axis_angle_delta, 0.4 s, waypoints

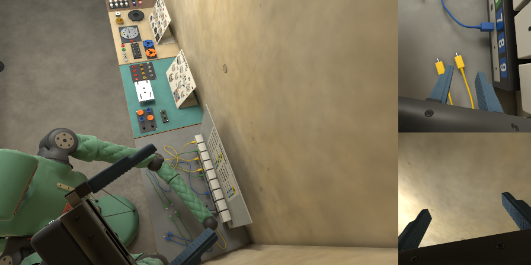R 635 -127 2211, 77 64 0, 59 -72 -36, 110. L 830 26 944, -3 50 -87, 100 5 0, 35. Base. Camera 636 -172 2463, 9 45 -89, 100 -1 10

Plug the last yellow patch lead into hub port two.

right position: 0.0 0.0 0.0; rotation: -0.85 0.49 -0.19 0.4
left position: -0.3 -0.1 -2.9; rotation: 0.00 0.00 1.00 15.3
base: 0.0 0.0 0.0
